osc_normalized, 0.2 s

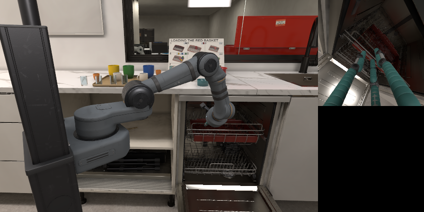R 729 45 492, 50 65 -57, 35 45 82, 32. Base. Camera -113 -624 958, 55 77 -33, 81 -58 0

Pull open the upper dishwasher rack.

[0.085, 0.133, -0.099, 0.005, 0.004, 0.010, 0.49, 0.000, 0.000, 0.000]
